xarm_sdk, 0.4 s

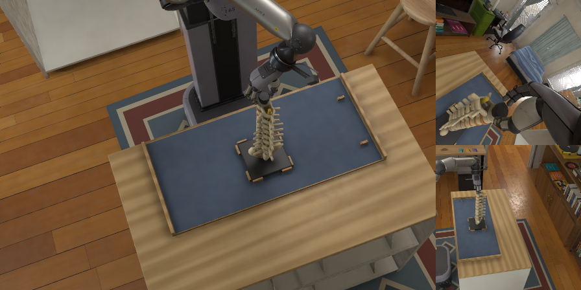R 476 -51 1173, 0 1 -100, 1 -100 -1, 32, tips 12 18 105, 20 62 105, 5 62 106, -9 36 47. Base. Camera 1182 -318 2475, -43 8 -90, 33 94 -7
arm.set_servo_cartesian([476.2, -51.0, 1173.3, -179.7, 0.2, 0.6])
arm.set_gripper_position(338)
arm.move_thumb(11.6, 17.6, 104.8)
arm.move_index(20.1, 62.0, 105.4)
arm.move_middle(4.6, 62.4, 105.6)
arm.move_ring(-8.7, 36.1, 46.8)
base.move(0.0, 0.0, 0.0)

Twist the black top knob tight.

arm.set_servo_cartesian([474.3, -51.1, 1174.8, -180.0, 0.0, 58.4])
arm.set_gripper_position(348)
arm.move_thumb(11.7, 16.3, 104.8)
arm.move_index(20.1, 61.8, 105.3)
arm.move_middle(4.6, 61.6, 105.5)
arm.move_ring(-8.7, 34.6, 51.2)
base.move(-0.1, 0.0, 0.0)
